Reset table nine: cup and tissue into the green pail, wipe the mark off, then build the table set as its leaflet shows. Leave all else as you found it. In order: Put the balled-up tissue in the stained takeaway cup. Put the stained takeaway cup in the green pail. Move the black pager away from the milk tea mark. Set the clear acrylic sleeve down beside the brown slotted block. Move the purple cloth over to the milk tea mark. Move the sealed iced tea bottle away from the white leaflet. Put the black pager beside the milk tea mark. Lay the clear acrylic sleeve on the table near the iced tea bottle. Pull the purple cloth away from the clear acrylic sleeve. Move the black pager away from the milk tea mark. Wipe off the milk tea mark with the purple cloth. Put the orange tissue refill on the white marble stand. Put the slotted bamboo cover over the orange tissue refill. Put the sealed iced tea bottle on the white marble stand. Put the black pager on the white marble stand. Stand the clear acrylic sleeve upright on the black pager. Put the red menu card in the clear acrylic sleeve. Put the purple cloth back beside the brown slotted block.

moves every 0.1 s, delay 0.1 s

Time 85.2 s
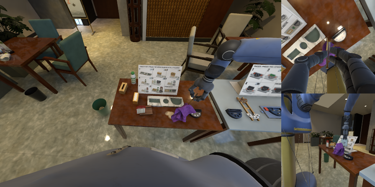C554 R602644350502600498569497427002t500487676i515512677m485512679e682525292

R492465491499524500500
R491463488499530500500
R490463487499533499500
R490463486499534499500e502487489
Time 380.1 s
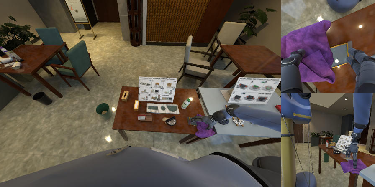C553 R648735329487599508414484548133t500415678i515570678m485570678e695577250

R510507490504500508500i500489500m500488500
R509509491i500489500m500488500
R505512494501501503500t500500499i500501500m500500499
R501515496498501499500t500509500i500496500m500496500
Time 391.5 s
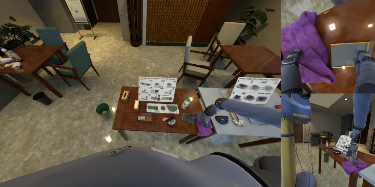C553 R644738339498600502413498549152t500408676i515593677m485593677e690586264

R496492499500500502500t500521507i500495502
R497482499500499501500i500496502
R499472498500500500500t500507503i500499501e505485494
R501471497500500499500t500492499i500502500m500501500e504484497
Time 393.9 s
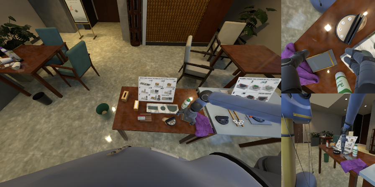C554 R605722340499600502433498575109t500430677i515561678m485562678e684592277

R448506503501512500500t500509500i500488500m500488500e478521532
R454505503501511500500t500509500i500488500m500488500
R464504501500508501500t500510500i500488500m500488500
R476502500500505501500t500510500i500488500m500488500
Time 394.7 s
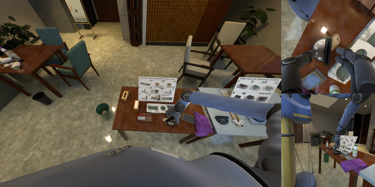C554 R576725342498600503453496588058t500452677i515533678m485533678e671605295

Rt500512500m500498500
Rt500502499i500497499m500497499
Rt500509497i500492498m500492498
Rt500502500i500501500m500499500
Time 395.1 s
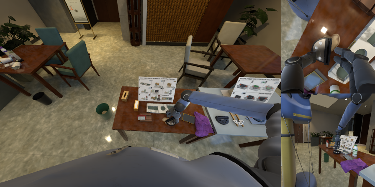C554 R576725342498600503453496588042t500465677i515529678m485529678e670605295

R502504500501501500500t500508499i500497500m500496500
R505512502501502500500t500498501i500503501m500504501
R505515501t500501501
R502514500
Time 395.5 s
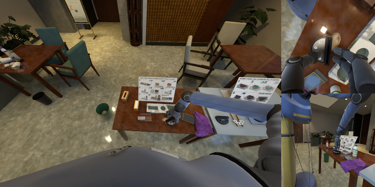C554 R578728342498600504455496589033t500470676i515526677m485525677e671606293

R499509500
R499503499
hold
hold
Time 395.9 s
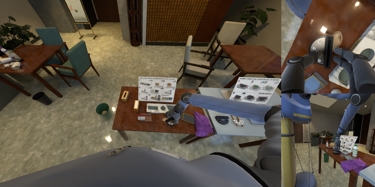C554 R578733343498600504455496589035t500470677i515528678m485528678e670608293

Rt500502500i500499500m500499500
Rt500505500i500496500m500496500
Rt500505500
Rt500505500i500496500m500496500
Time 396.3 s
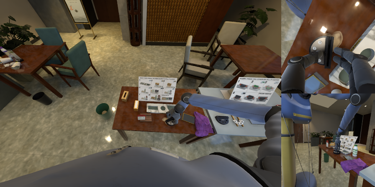C554 R578733343498600504455495589033t500472677i515527678m485527678e670608293

Rt500505500i500496500m500496500
Rt500505500i500496500m500496500
Rt500505500i500496500m500496500
Rt500505500i500501500m500496500
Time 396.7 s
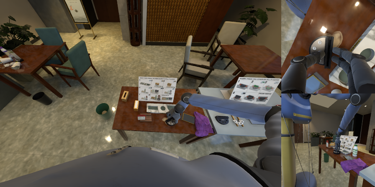C554 R578733343498600504455495589020t500479677i515522678m485522678e670608293

Rt500501500m500495500
Rt500506498i500495499m500496499
Rt500514494i500488497m500490496
Rt500522489i500482494m500484493
Rt500523489m500483493
Ri500483494
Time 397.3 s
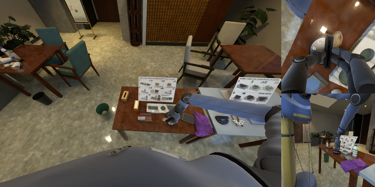C554 R578733343498600504455495589016t500482677i515520678m485520678e670608292

R499490499
R500479499500501500500
R513475498500502500500
R531477495500503499500e522475480
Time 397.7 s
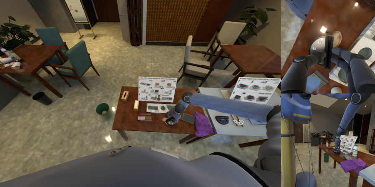C554 R578730342498600504455495589015t500482676i515520678m485519678e671606292

R545481493500505499500e527470471
R550484491500506500500
R552485491500506500500
R552485492499505500500
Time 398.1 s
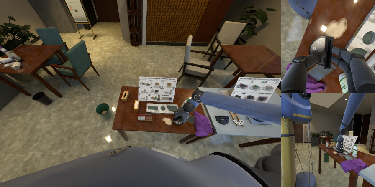C554 R596721340499600505461495592015t500482676i515520678m485519678e682595280

R551485494499505500500
R551486496500506500500
R552488501500507500500
R551488508500507500500e510478479
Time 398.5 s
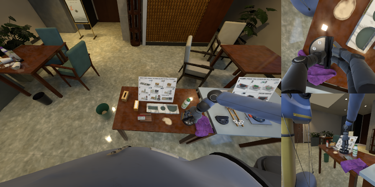C554 R616716338498600504468496595015t500482676i515520678m485519678e690583265

R548491518500507499500
R543494528500508499500
R535497537500508499500
R528500543500507499500
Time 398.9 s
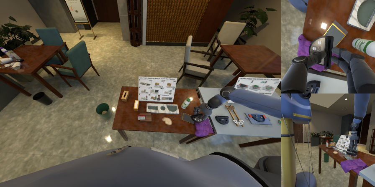C553 R638712344499600504479495598015t500482676i515520678m485519678e692577260

R520502549500507499500
R514504551501506499500e487513535
R509505552501506499500e484513539
R508505552501506499500e481515542
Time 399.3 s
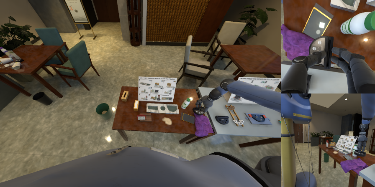C554 R651714366499600504491496599015t500482676i515520678m485519678e688582272

R507506552501506499500
R507506552501505499500
R506512545500505499500
R504521535500504498500
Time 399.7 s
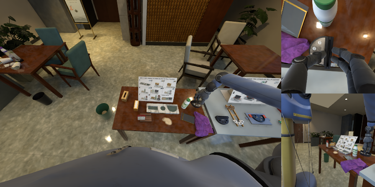C554 R654717387499600504499496600015t500482676i515520678m485519678e680588289

R502523521501502498500
R499520507
R499513499
hold
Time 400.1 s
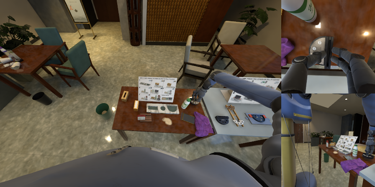C554 R657726400500600503503497600015t500482676i515520678m485519678e672595298

R498498499
hold
hold
R499498499
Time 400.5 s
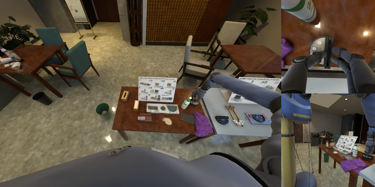C554 R656729400501600504503496600015t500482676i515520678m485519678e672596299

R499499499
R499503499
R499506498
R499507498500500501500
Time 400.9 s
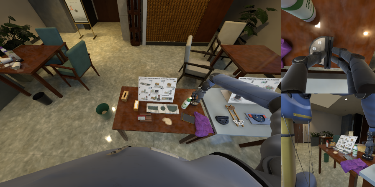C554 R656730400501600504503496600015t500482676i515520678m485519678e671596299

R499506499e496503504
hold
R499499499
hold
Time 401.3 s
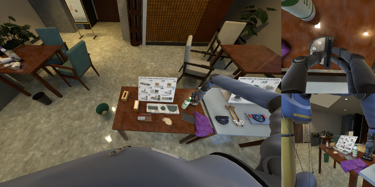C554 R656733400500600504503496600015t500482676i515520678m485519678e671597299

hold
R499498499t500514494i500488496m500488496
R499497499t500503499i500497499m500497499
Rt500499500i500501500m500501500
R499497499t500498500i500503500m500503500
Rt500497500i500504500m500503500
Rt500494500i500505500m500505500
Rt500491500i500506500m500506500
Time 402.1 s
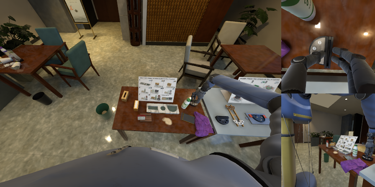C554 R656732400500600504503496600020t500479677i515522678m485522678e671596299

Ri500504500
hold
R499493499t500494500i500506500m500506500
R499481499t500486500i500514500m500514500
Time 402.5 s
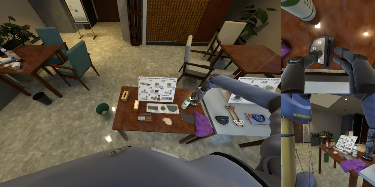C554 R656732400500600504503496600035t500470677i515528678m485528678e671596299

R499475491501495500500m500514500
R500478475500484500500t500491500i500509500
R501485460499475500500i500504500
R501490452499470500500
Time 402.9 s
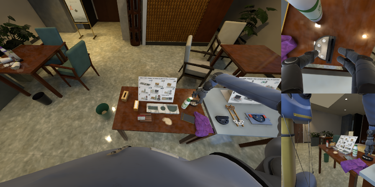C554 R657724395500600505492495600061t500458677i515541678m485541678e676591293

R500495447499467500500e519484469
R500497447498466500500e517483469
R501497447498466500500e516485468
R500499447499466501500e515486467
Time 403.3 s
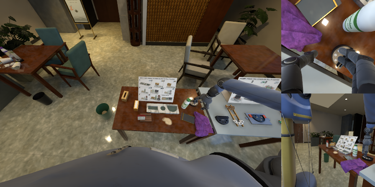C554 R657722374499600504446496584063t500456677i515542678m485542678e685584279

R500500447499466501500
R501501446499466500500
R501502448499467500500
R500502452499469500500
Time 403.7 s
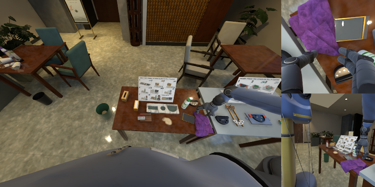C554 R657722354498600502414497552063t500456677i515542678m485543678e692577263

R500502459499474500500
R500501470499481500500
R500500481500488500500
R498499491500495500500
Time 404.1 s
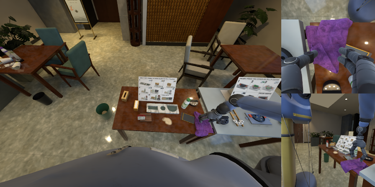C553 R658724334498600500400498508063t500456677i515542678m485543678e694573253

hold
hold
R500508501500500499500
R500517502500500498500
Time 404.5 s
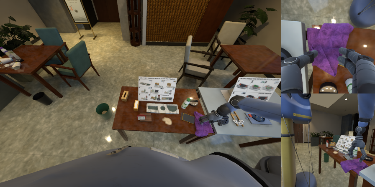C554 R658724331498600500400498504063t500456677i515542678m485543678e695572251

R499522502500500498500e495512516
R499522503500500498500
R500520503500500498500
R499516501500500498500
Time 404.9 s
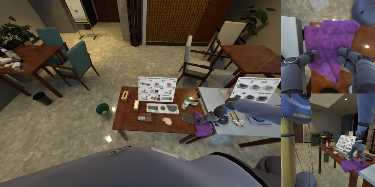C554 R658733333501600500400501504063t500456677i515542678m485543678e693577257

R499508500
Rt500499500
Rm500500501
hold
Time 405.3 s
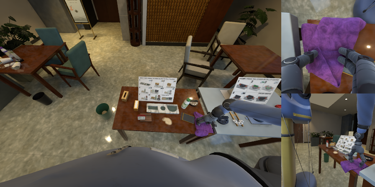C553 R659737334502600500400502504063t500457676i515542678m485543677e693579259

Rt500504501i500497501m500496501
Rt500505500i500496500
Ri500495500m500495500
Rt500505500i500495500m500495500
R499504499t500505500
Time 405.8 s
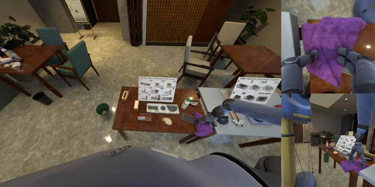C553 R659737334502600500400502503059t500459676i515540678m485541678e693579260

Ri500496500m500496500
Rt500505500i500496500m500496500
Rt500505500i500496500
Rt500505500i500496501m500496501
Rt500499500i500496501m500501501
Ri500495500
Rt500499500i500495500
Ri500494500
R499502498
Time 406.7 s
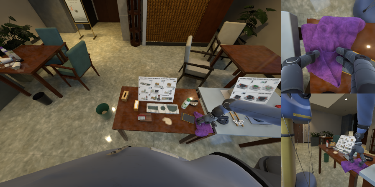C553 R659737334502600500400502504051t500462676i515534678m485537678e693579260

Ri500495500
R500502498i500494499
R500501498
hold
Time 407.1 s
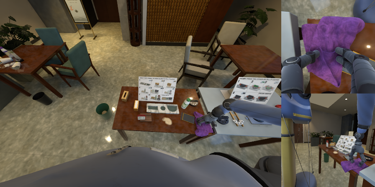C554 R659737334502600500400502504049t500462676i515530678m485537678e693579259

Ri500495500
hold
Ri500495500
Ri500494499
hold
Ri500494499
hold
Ri500495500
Ri500495500
Rt500505500i500493500m500493500
Rt500512501i500484494m500491501
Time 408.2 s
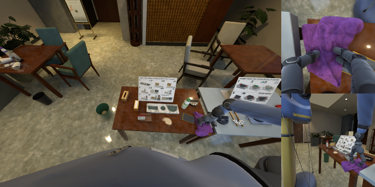C554 R659737334502600500400502504046t500463676i515525679m485537678e693579259

Rt500516499i500484495m500485497
Rt500517498i500484494m500485496
Rt500518496i500486494m500485496
Rt500517496i500486494m500488497
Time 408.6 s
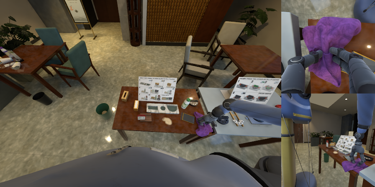C554 R659737334503600500400503504021t500474677i515512675m485523676e692579259

Rt500517495m500488497
Rt500517495m500488497
Rt500518495m500488497
Rm500488497
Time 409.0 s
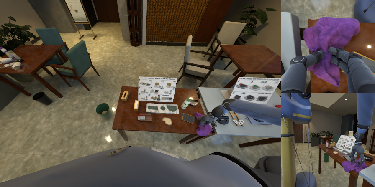C554 R659737334503600500400503504012t500479676i515510674m485516674e692579259

Rt500518494m500487495
Rt500519493m500487495
Rm500486494
R497501499m500486495
R497494499
R498485499500500501500
R498475499500500502500t500519493m500486494
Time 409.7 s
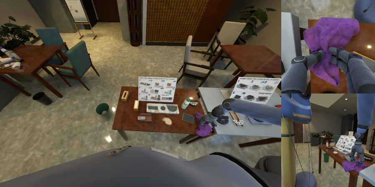C554 R659736334503600500400503504010t500480677i515510675m485514675e692579259

R499468500t500520493
R497465501500501502500
R495466500500503502500
R490466501500510501500t500520492
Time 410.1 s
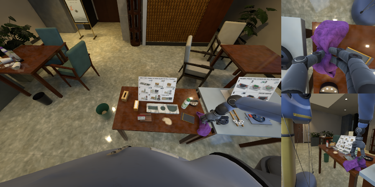C554 R658724334501600500400501504009t500481678i515511675m485514675e694573254

R486466502499518500500
R484467502499521500500
R483470502500521500500
R485475502500518500500
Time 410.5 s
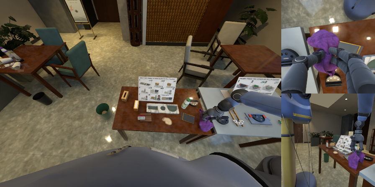C554 R653709334500600500404500527009t500481678i515510675m485514675e695569251

R489482500499513500500
R494490500499507500500
hold
R499498499
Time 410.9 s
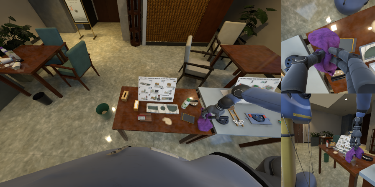C554 R649702335500600500411500545008t500481678i515510675m485514675e696567251

hold
hold
hold
R499498499500501500500
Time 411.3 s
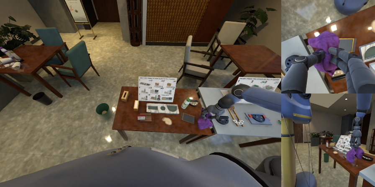C554 R649702335500600500411500545008t500481678i515510675m485514675e696567251

hold
hold
hold
hold
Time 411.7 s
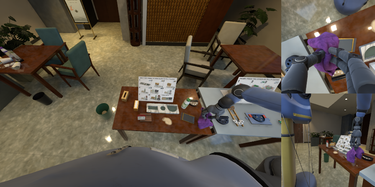C554 R649701335500600500411500546008t500481678i515510675m485514675e696567251

hold
hold
hold
hold
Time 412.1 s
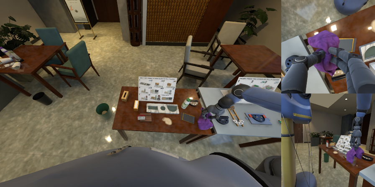C554 R649702335500600500411500546008t500481678i515510675m485514675e696567251

hold
hold
hold
hold
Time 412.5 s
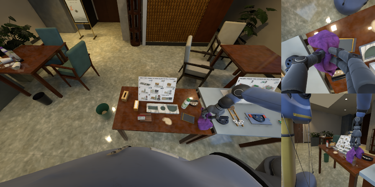C554 R649702335500600500411500546008t500481678i515510675m485514675e696567251

hold
hold
R487499499e499500506
R473500499500501500500e498503512
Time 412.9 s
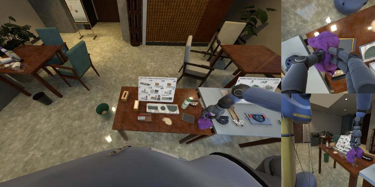C554 R649702335500600500411500546008t500481678i515510675m485514675e696567251

R459501501
R450502500500502500500
R446502500
R444502499500502500500
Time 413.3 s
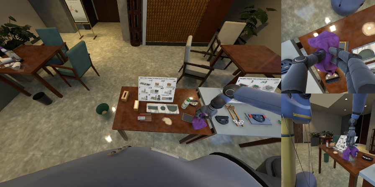C554 R636702335500600500411500546008t500481678i515510675m485514675e694571259

R443502499e486518536
R443502500499502500500e485517539
R445505500
R446510499500501500500
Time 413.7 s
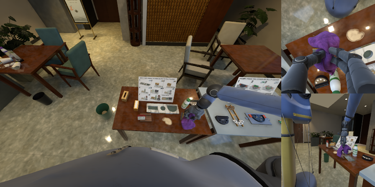C554 R612704335500600500413500548008t500481678i515510675m485514675e688579275

R453518499500501500500
R462526499
R471533499500501500500
R478536498e485523513
